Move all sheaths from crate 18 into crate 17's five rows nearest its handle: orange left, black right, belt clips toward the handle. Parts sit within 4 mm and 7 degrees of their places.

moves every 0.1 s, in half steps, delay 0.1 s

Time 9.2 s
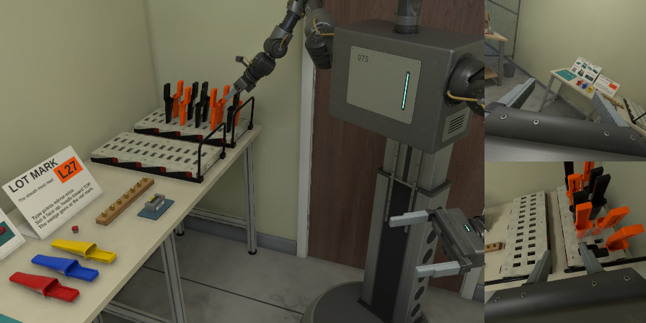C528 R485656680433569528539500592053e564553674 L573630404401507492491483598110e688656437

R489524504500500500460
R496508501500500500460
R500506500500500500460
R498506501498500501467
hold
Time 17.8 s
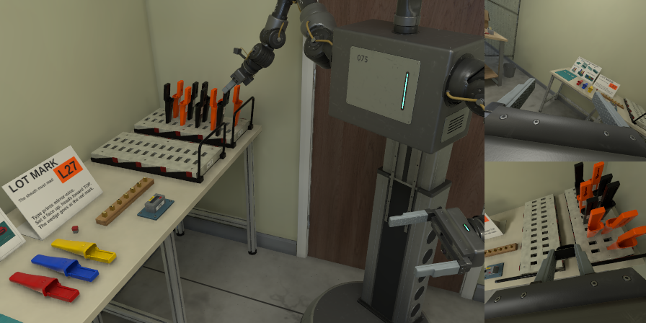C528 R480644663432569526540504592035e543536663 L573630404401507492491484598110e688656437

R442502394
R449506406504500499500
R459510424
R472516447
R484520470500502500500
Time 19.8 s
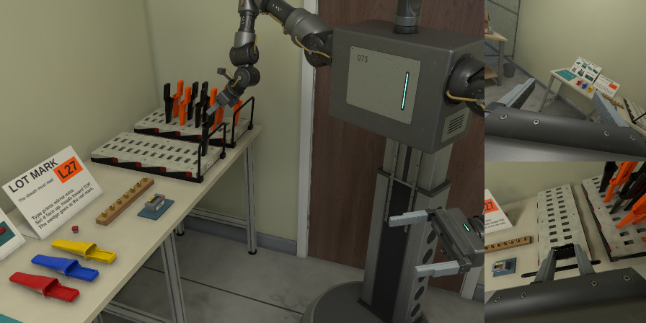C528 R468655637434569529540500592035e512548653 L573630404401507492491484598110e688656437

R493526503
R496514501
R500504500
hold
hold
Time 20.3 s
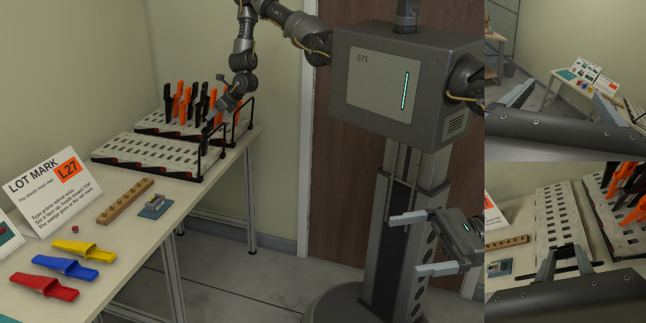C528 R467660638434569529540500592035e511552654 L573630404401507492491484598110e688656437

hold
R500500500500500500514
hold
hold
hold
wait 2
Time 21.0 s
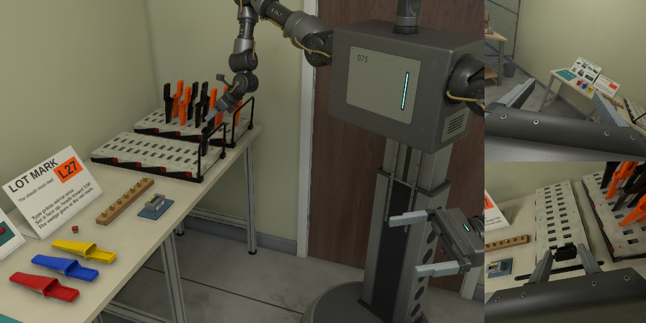C528 R467660637434569529540500592049e511552654 L573630404401507492491484598110e688656437

R498490501
R498470501
R500448504
R503434512500502500500
R510438535499516503495
R521452569496536506500
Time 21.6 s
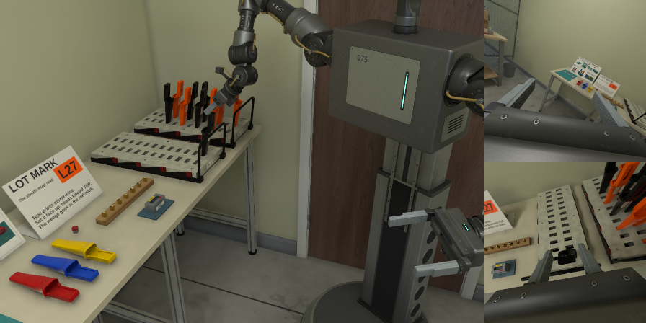C528 R467650639434569530541500591049e515538649 L573630404401507492491484598110e688656437

R534474601493558509500
R543490623492576512495
R549500633493586514500e414496403
R555502637494592513500
R558502638496592510500
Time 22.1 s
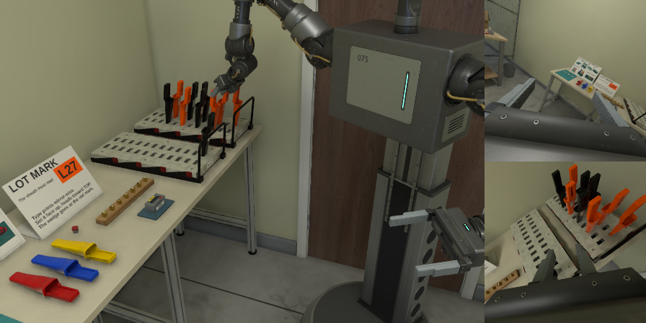C528 R477645666453567558583511555039e502533631 L573630404401507492491484598110e688656437

R561502635496592510500
R562504632497590508500
R558508623496588506500
R549512605495576504500
R539518586496560501500
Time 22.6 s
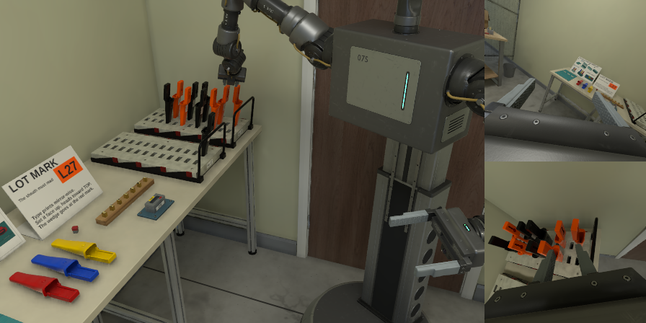C528 R489646694494567574598518491039e499537632 L573630404401507492491484598110e688656437

R527520562498540501500e496540527
R516522539498522501500
R508516520
hold
hold
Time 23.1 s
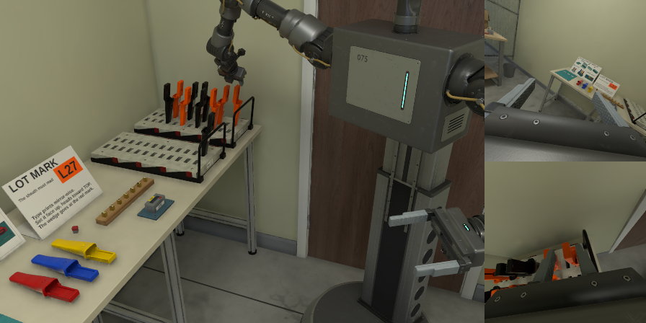C528 R495651709517569570590519460039e499546639 L573630404401507492491484598110e688656437

hold
hold
R499516507
R499532513
R500544515
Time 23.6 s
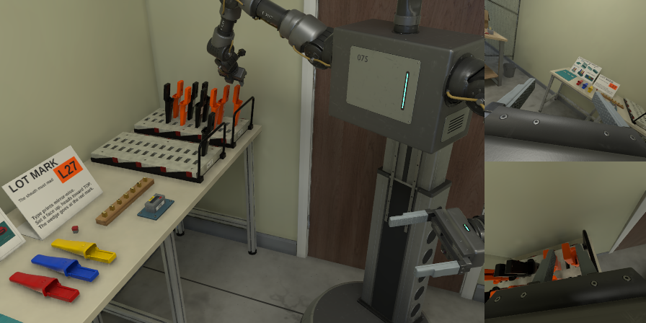C528 R495651709516569571590519460039e499547639 L573630404401507492491484598110e688656437

R498540516500500500461
R499526509
hold
hold
hold
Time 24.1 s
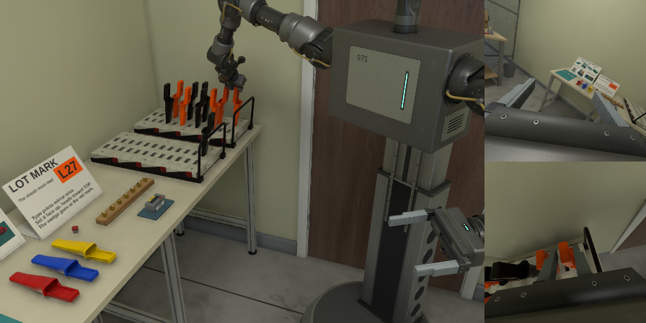C528 R494659712517569570590519460022e498554643 L573630404401507492491484598110e688656437

hold
R500494500
R504480499
R507460497
R510444494
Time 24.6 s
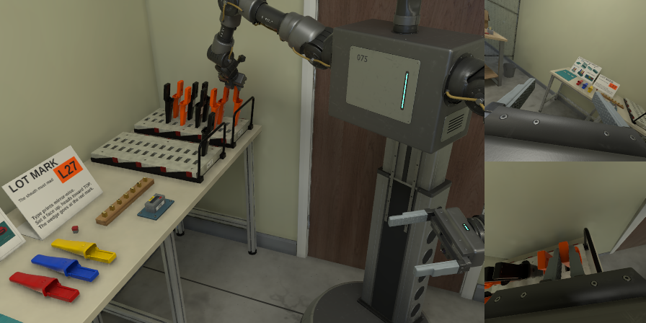C528 R495656712517569571590519460014e499551642 L573630404401507492491484598110e688656437

R509438490
R498444475502494499500e501448465
R483456457504482499500
R466474438507460495500
R454488424510440494500
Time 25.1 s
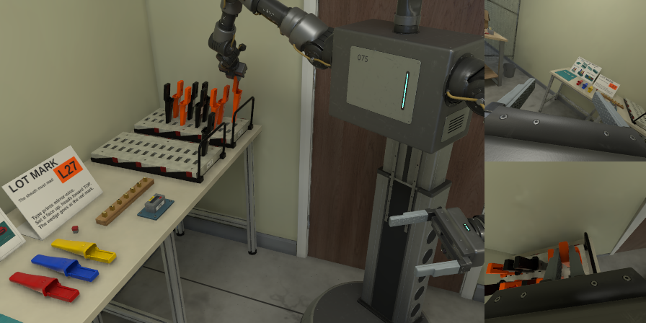C528 R494644706511568573593519468014e499541636 L573630404401507492491484598110e688656437

R447498411514422492500
R446500408515414494500
R446502410515412494500e500496496
R449502415513416495500e521492520
R454502428510426494500e543488543
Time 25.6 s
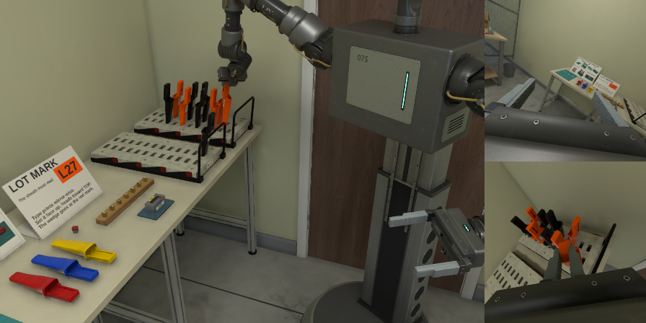C528 R480643682460559570590512541014e499536630 L573630404401507492491484598110e688656437

R462502444509440496500e561488566
R469502454509450496500e573498579
R471502454507452497500e583508589
R468502453507450497500
R466500453507450497500
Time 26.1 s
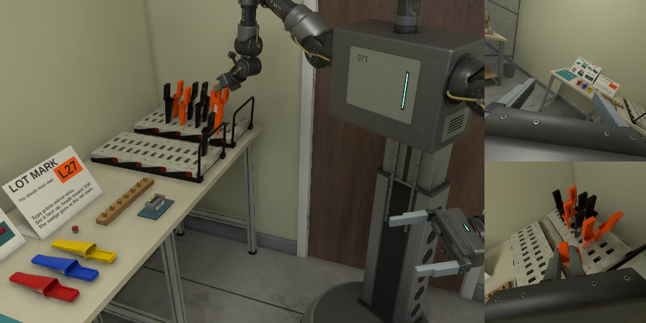C528 R473644671437557553567505574014e511535644 L573630404401507492491484598110e688656437

R466500453507448497500
R461500447509442496500
R453502433512426497500
R451502421516414496500
R453502415515408494500
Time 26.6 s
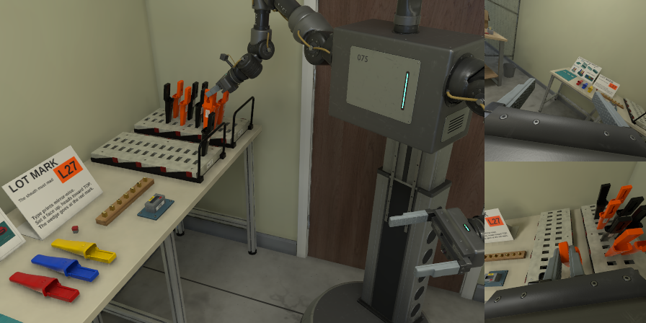C528 R464644657420556521523496597014e524542657 L573630404401507492491484598110e688656437

R458502411514406492500
R465502408514406492500
R470502411514408492500
R474502414514408492500
R481502421514414492500
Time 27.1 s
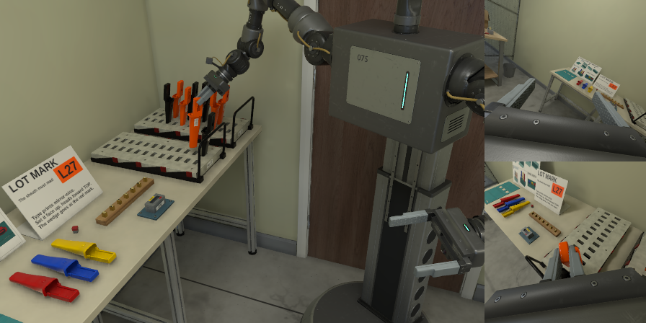C528 R455644633431563463442484580014e521542656 L573630404401507492491484598110e688656437

R495502433512426493500
R511504446509440496500
R533508459507456497500
R541512473506468498500
R531518485503482497500e486506493
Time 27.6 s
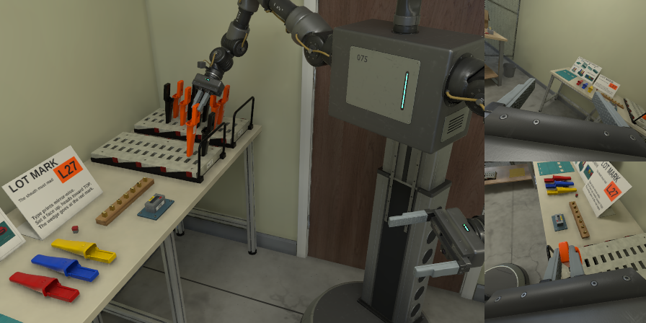C528 R458646621456568442413481545014e516542653 L572630404401507492491484598110e688656437

R515520494
R504516499500498500500
hold
hold
hold
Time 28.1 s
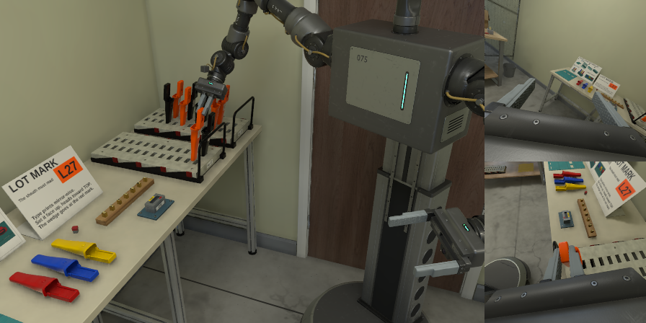C528 R460649620460569440410482540014e514543652 L573630404401507492491484598110e688656437

hold
hold
R504506499500500500505
R509512496
R515516494
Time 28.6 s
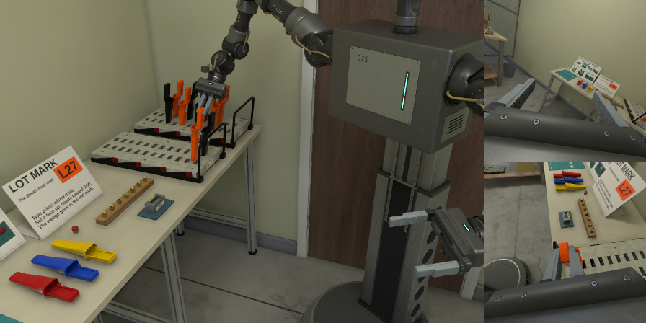C528 R461650620460569440410482540015e514543652 L573630404401507492491484598110e688656437

R515518494
R509518496
R500520500
R493524503499500498500
R491532504
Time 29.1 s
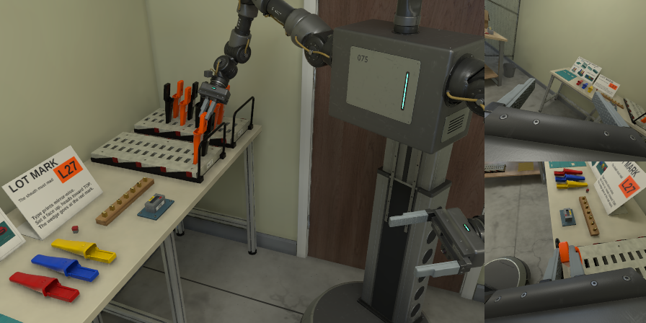C528 R462655619460569440410482540015e513548654 L573630404401507492491484598110e688656437

R493532503
R494526502
R496514501
hold
hold
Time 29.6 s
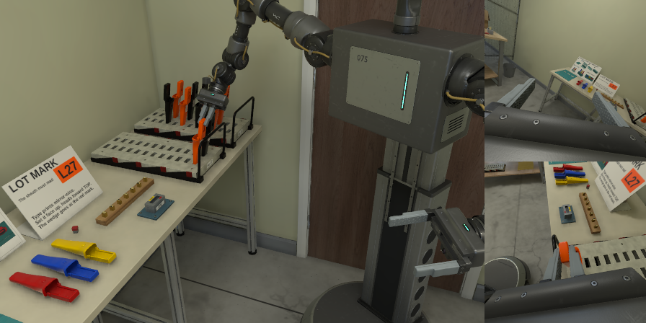C528 R461660620460569440410482540015e512553655 L573630404401507492491484598110e688656437

hold
R501500502500500500510
hold
hold
hold
R504488500
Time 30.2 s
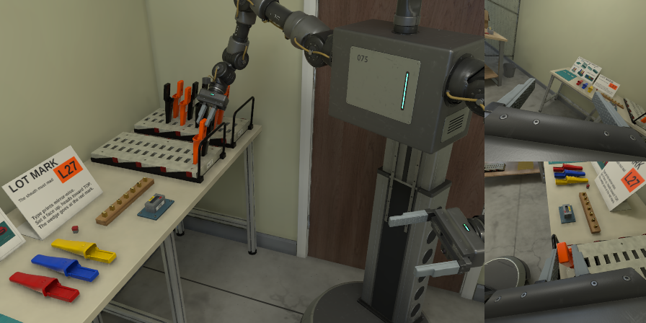C528 R461660620460569440410482540025e512553655 L573630404401507492491484598110e688656437

R510470504
R515448516501502502500
R518436527499508503500
R516438539494524502514
R508456551491546504500
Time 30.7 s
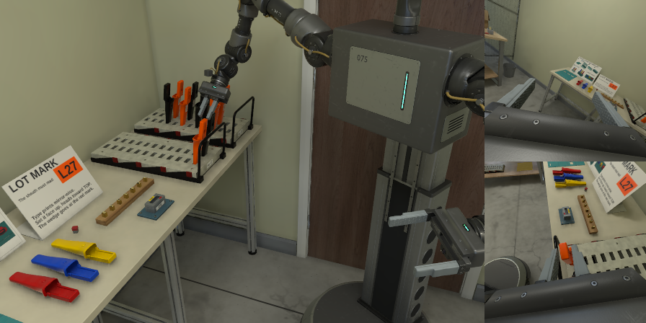C528 R464650623457569441412482543025e517543654 L573630404401507492491484598110e688656437

R497474562487566505500
R491488575486582508500
R490492582484592509500
R493496585484596509500e517512517
R494498587484596509500e507514512
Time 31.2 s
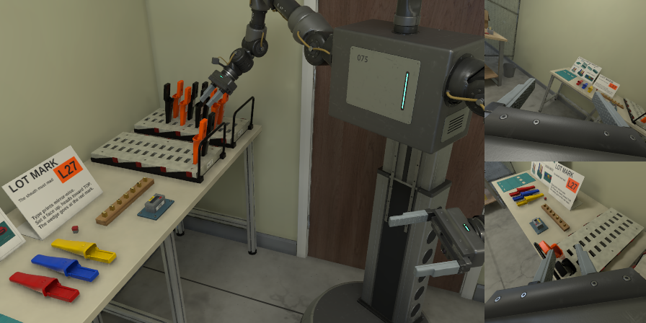C528 R463645638428561467448485584039e524542657 L573630404401507492491484598110e688656437

R496500588484596509500e499512507
R500500586484594509500
R502502581485590506500
R504502574487584505500
R503500561489570504500
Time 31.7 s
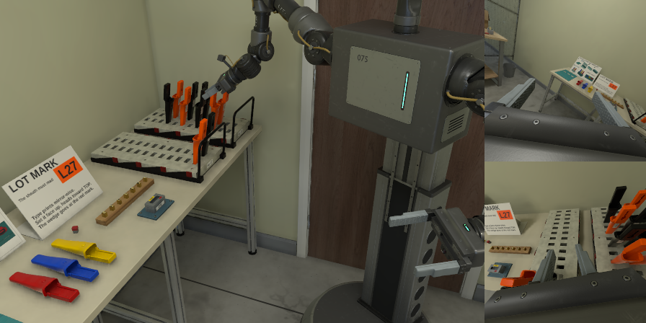C528 R463645661421556527531499595039e522542657 L573630404401507492491484598110e688656437

R505500550491558504500
R505500545493554503500
R506500547493554503500
R507498549493556503500
R508500551491556504500
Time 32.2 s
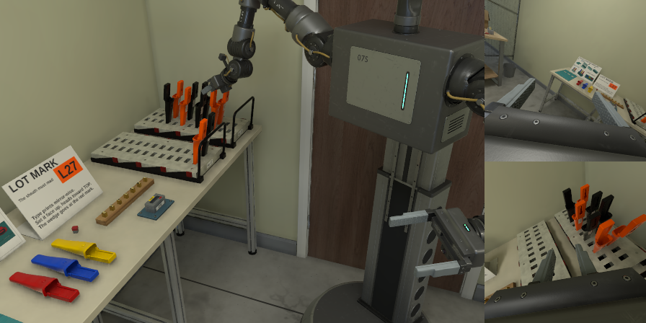C528 R464645672437556554569508572039e514539649 L573630404401507492491484598110e688656437

R508500553491562504500
R513502564489576504500
R518502571487590505500
R518506571485594506500
R518510566485592506500e474556506
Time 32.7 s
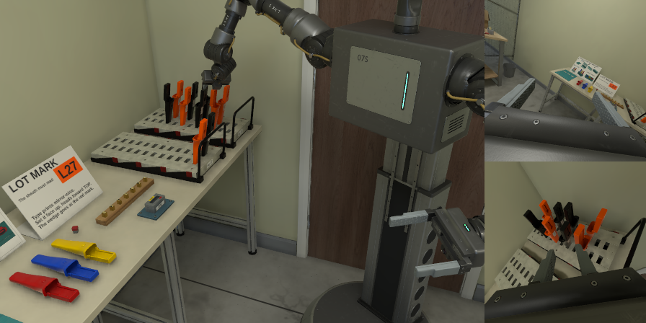C528 R466645686472561574596516523039e506545646 L573630404401507492491484598110e688656437

R517516558487578505500e477560507
R513518549491562504500e479560506
R508520536494538502500
R503518525496520501500
R503512512498508501500
